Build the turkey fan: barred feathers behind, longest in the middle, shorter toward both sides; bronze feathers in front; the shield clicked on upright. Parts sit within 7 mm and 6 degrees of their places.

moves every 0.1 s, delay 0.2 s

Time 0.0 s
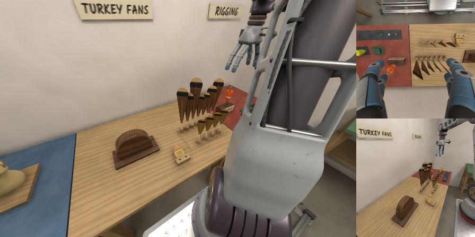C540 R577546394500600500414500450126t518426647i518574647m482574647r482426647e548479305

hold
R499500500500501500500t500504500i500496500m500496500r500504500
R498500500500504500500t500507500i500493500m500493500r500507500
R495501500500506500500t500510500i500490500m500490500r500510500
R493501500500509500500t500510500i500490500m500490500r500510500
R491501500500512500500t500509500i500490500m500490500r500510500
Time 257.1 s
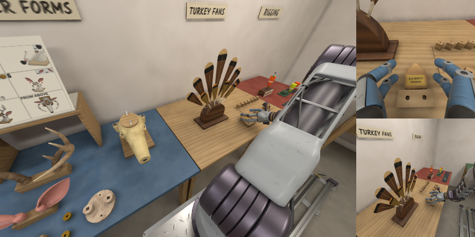C540 R626634413457551575587500549079t518452647i518548647m482547647r482452646e607528327

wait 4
R499502501t500503500i500496500m500497500r500504500
R498503502
R498505502t500507500i500490500m500491500r500510500
R498506502t500501500i500499500m500499500r500501500
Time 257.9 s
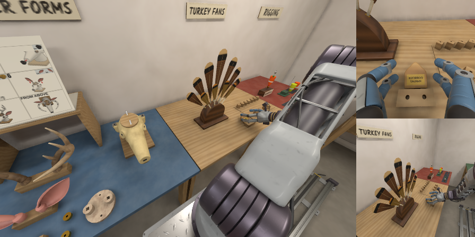C540 R626635413458551575587500549079t518453647i518547647m482547647r482453646e607529327

R498508502t500502500i500496500m500496499r500504500
R498508503t500499500i500503500m500502500r500497500
R498506503
R498505502
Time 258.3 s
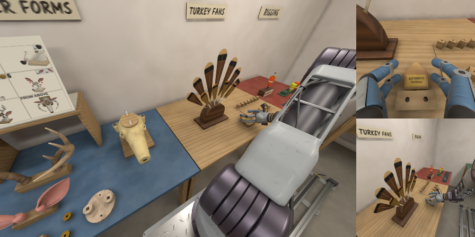C540 R625637413458551575587500549069t518457647i518542647m482542647r482458646e607530328

R499503502
R500503502
hold
hold
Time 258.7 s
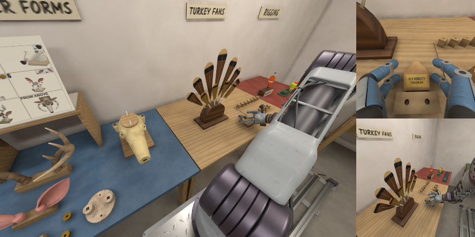C540 R624639414458551575587500549071t518457647i518544647m482543647r482456646e608532330

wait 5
R500499499t500501500i500499500m500499500r500501500
R501498499t500505500i500493500m500494499r500507500
R501498499t500501500i500499500m500499500r500501500
R500498499t500502500i500497500m500497500r500503500
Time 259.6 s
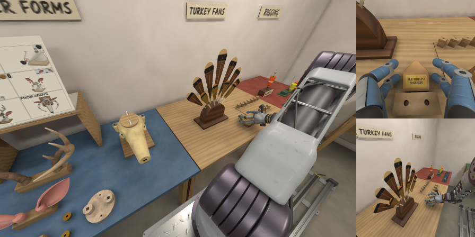C540 R624640415458551575587500549071t518457647i518544647m482543647r482456646e608532330

Rt500499500i500501500m500501500r500499500
hold
hold
hold
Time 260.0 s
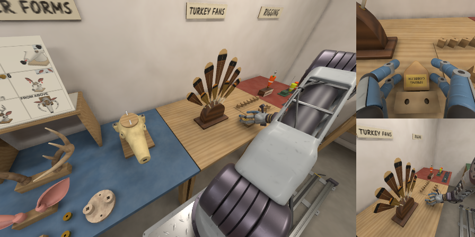C540 R624639414458551575587500549066t518459647i518541647m482541647r482459646e608532329

hold
Rt500504500i500496500m500496500r500504500
Rt500507500i500493500m500493500r500507500
Rt500510500i500490500m500490500r500510500
Rt500505500i500495500m500495500r500505500
Rt500505500i500495500m500500499r500499500
Rt500506498i500491498m500489498r500511498
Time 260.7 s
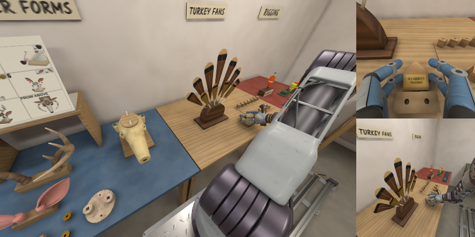C540 R624639414458551575587500549051t518467647i518534647m482536647r482465647e608532329

Rt500515496i500478494m500475494r500525494
Rt500522492i500468488m500464488r500537488
Rt500514495i500479492m500469490r500532490
Rt500488504i500517505m500495500r500505500
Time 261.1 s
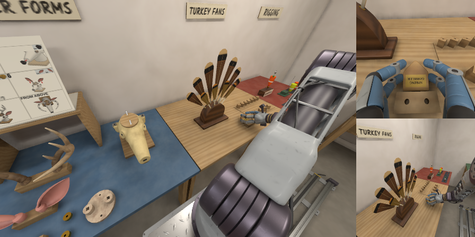C540 R624639414458551575587500549025t518478644i518519643m482534646r482466646e608532329

Rr500505500
Rm500494500r500507500
Rm500492500
Rm500491499r500509499
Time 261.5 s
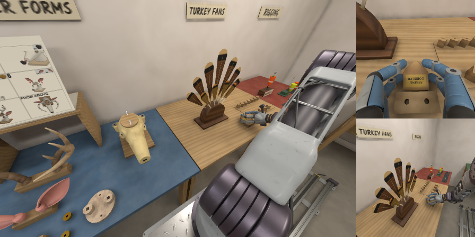C540 R624639414458551575587500549036t518472646i518525646m482535647r482465647e608532329

Rm500490499r500510499
Rm500489499r500511499
Rm500488499r500512498
Rm500487498r500513498
Rm500486498
Rm500485497r500514497
Rm500484497r500515497
R500499500r500516497
R500498501m500483497r500517497
R500495501m500482496
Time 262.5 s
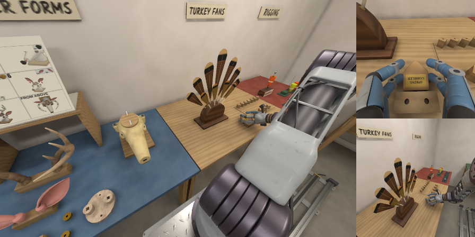C540 R624639414458551575587500549044t518470647i518530646m482535647r482466647e608532329

R499493500m500481496r500518496
R498489500499501501500r500519496
R497484500498502502500m500480495r500520495
R496482499497504506500m500479495r500521495
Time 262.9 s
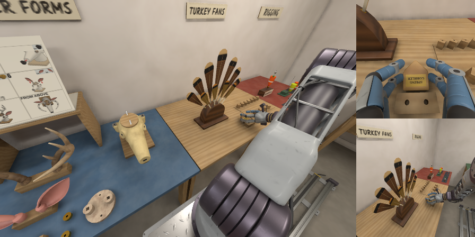C540 R624637414458551575587500549044t518470647i518530646m482534647r482466647e607530329

R494484499494506510500m500478494
R493489499493508513500r500522495
R493492498492510514500m500477494r500523494
R494495496492510514500m500476494r500524494
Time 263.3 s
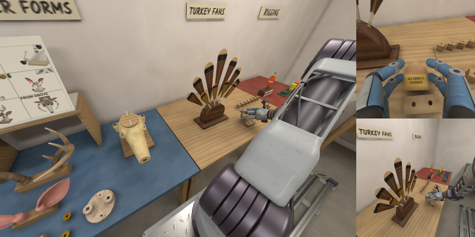C540 R622630414458551575589510544044t518470647i518530646m482534647r482466647e604525327

R494495496492509514500m500476493
R494497496492509514500m500475493r500525493
R493496497492509514500r500526493
R493496497492509514500m500474493
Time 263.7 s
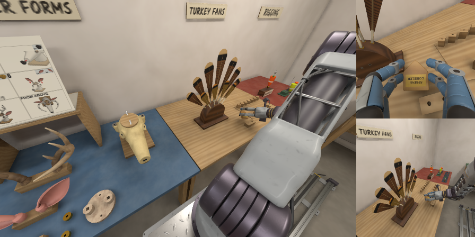C540 R620628413458551575590533528044t518470647i518530646m482534647r482466647e602521327

R493496496492509513500m500473492r500527492
R492496496492510513500r500528492
R492496496492510514500m500472492r500529492
R493496497492509514500m500471491r500529491
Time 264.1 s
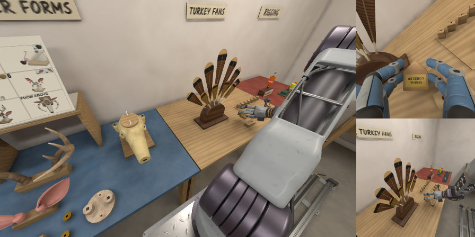C540 R617626411458551575584553511044t518470647i518530646m482534647r482466647e601518326

R494496497492509514500r500530491
R493497497492509514500m500470491
R492497496492509514500m500470490r500531490
R491497496492509514500m500469490r500532490
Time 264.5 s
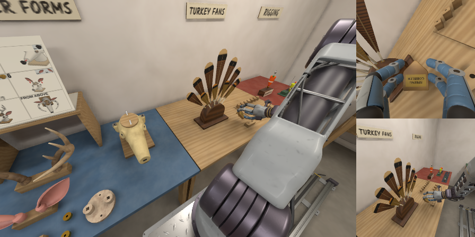C540 R614625410458552575571570492044t518470647i518530646m482534647r482466647e599516325

R491497497492510513500m500468490
R492499497492510513500m500468489r500533489
R492499496492509514500m500467489r500534489
R493499495492509514500r500534488
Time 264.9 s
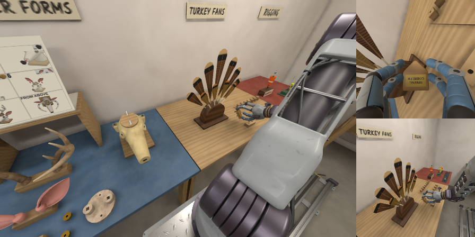C540 R610623408458552574553581474044t518470647i518530646m482534647r482466647e597513324

R492499494492509514500m500466488r500535488
R492499495493509514500
R491499496492509513500m500465488r500536487
R491500496492510513500m500464487
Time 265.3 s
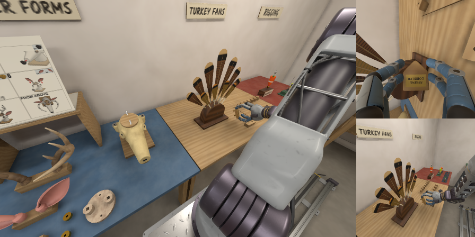C540 R607623406457552574531585458044t518470647i518530646m482534647r482466647e596511324

R490501496492510514500r500537487
R490502495492509514500m500463486r500538486
R490502495492509514500
R491503494492509514500m500462486r500539486
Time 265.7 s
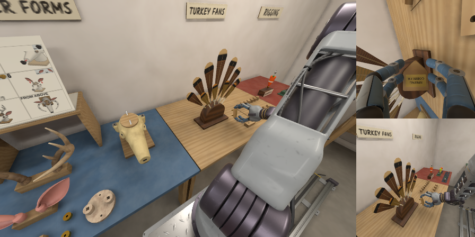C540 R602623404458552574507584446044t518470647i518530646m482534647r482466647e594510323

R490504495492509514500r500539485
R489505495492509513500m500461485r500540485
R489505495492509513500
R489505495492510514500m500460485
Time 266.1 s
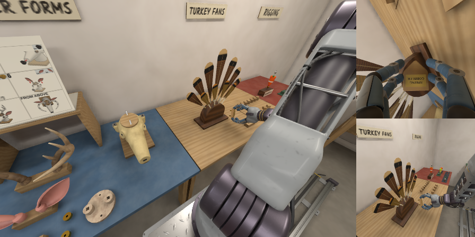C540 R598625402457552574482575437044t518470647i518530646m482534647r482466647e593509324

R488505495492510514500
R488505495492509514500
R488505495492509514500
R488506495492509514500
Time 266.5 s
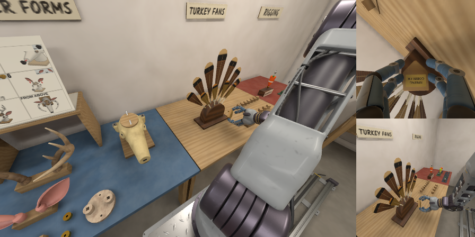C540 R593627400457552574458561433044t518470647i518530646m482534647r482466647e592508324

R488505494492509513500
R488504493492509513500
R488504494492509514500
R489504495492510514500
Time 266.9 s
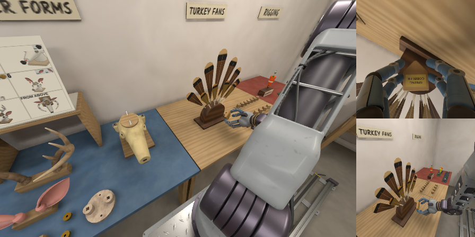C540 R588629397457552574438543434044t518470647i518530646m482534647r482466647e591509325

R489505495492510514500
R488505496492509513500
R487505498492509514500
R487504502493508512500
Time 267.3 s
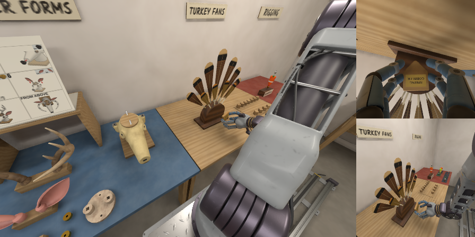C540 R583631395457551574422521441044t518470647i518530646m482534647r482466647e590508326

R487504509495505508500
R489503512497503504500
R492502511
R495501507
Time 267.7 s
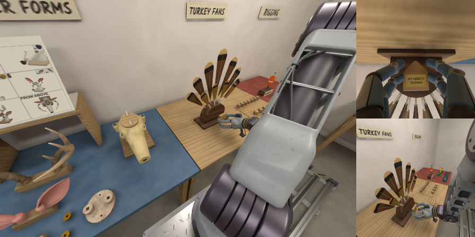C540 R577633396456552574414501449044t518470647i518530646m482534647r482466647e588509329

hold
hold
hold
hold
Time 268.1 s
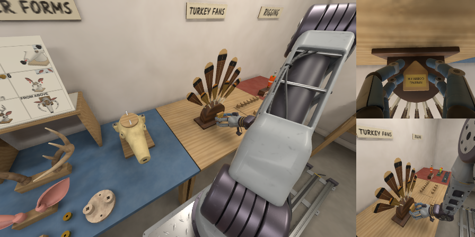C540 R575633399457552574414500450044t518470647i518530646m482534647r482466647e586510331

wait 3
R500500501501500501500
R499501501
R499501502
R498501503
R498500504
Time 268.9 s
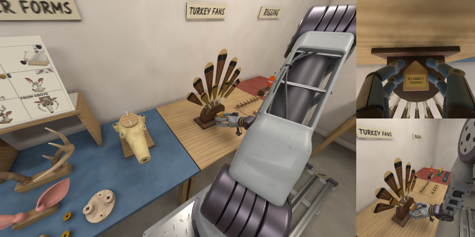C540 R575633399456551574414499450044t518470647i518530646m482534647r482466647e586511332

R499500504501500500500
R499500503
hold
hold
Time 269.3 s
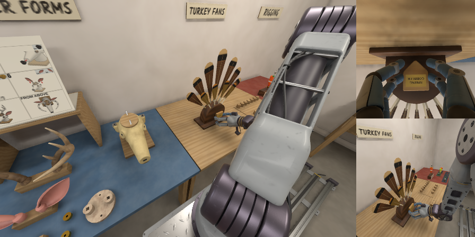C540 R574633401456550574414500449044t518470647i518530646m482534647r482466647e585511333

R500500500
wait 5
R500500501
hold
R499501501
R498500501
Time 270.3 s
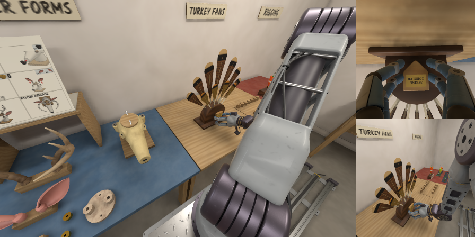C540 R574634402456550575414500449044t518470647i518530646m482534647r482466647e585511333

R498500502
R498500502
R498500502
R498499502
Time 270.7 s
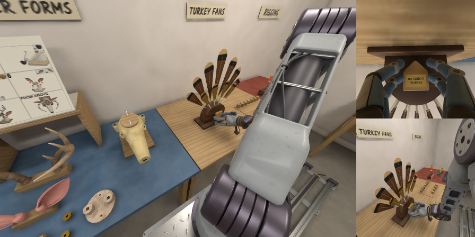C540 R573634402456550575414500450044t518470647i518530646m482534647r482466647e585511334

R499499502
R499500502
hold
R500501501
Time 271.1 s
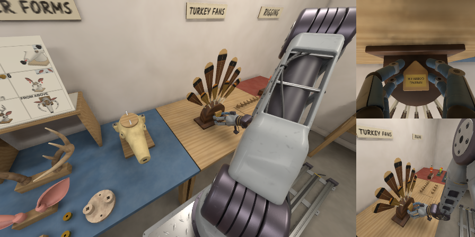C540 R572634403456550575414500449044t518470647i518530646m482534647r482466647e584511334

hold
hold
hold
hold
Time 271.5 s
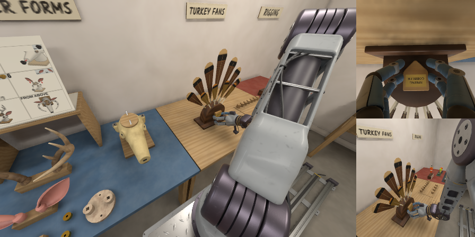C540 R572634403456550575414500449044t518470647i518530646m482534647r482466647e584512334

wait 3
R499500501
R499500502
R499500502
R499499502
R499499502
R498500503
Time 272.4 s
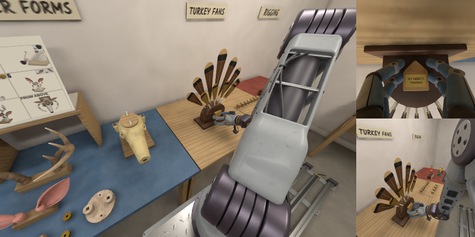C540 R572634404456550575414500449044t518470647i518530646m482534647r482466647e584512335

R498500503
R498500502
R499500502
R499500503
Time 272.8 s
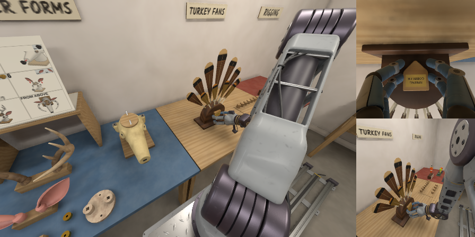C540 R571634405456550575414500449044t518470647i518530646m482534647r482466647e583512335

R499500503
R498499503
R498499503r500540485
R497499504
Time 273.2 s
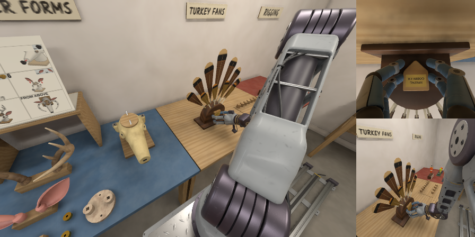C540 R571634406456550575414500450044t518470647i518530646m482534647r482466647e583512336

hold
R497498504
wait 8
R498499503
hold
R499499502
R499499500
hold
R500499499
hold
R500499499
hold
hold
hold
hold
hold
hold
R501499498
hold
R501499497
hold
hold
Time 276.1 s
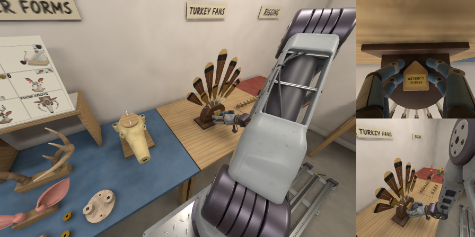C540 R571634405456550575414500450044t518470647i518530646m482533647r482466647e583512335

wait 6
Rt500496500i500504500m500464486r500537486
Rt500492500i500508500m500467488r500533488
Rt500489500i500511500m500471490r500530490
Rt500489500i500512500m500476492r500525492
Rt500492500i500509500m500479493r500523493
Rt500495500m500481493r500521493
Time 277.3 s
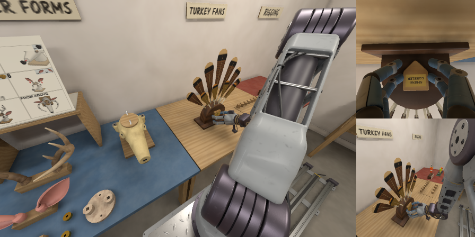C540 R571634405456551574414500450057t518463647i518536647m482533647r482466647e583512335

Rm500483494r500519494
Rm500485495r500517495
Rm500487496r500515495
Rm500489497r500513496
Rm500491498r500511497
Rm500493498r500509497
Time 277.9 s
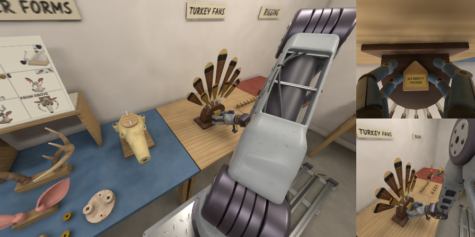C540 R571634405456551574414500449074t518455647i518545647m482534646r482465646e583512335

Rm500495499r500508498
Rm500497499r500506499
Rm500499500r500504500
Rm500501500r500502500
Rm500503501r500501500
Rm500504501r500499500
Rm500506501r500497501
